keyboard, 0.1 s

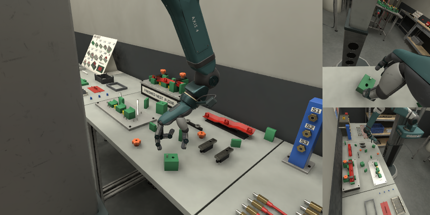R 43 375 536, 6 97 -25, -100 5 -5, 39, tips 15 9 124, 15 84 125, 6 44 74. Base. Camera 445, 1 42 91, 100 -3 0

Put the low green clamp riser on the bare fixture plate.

> f4
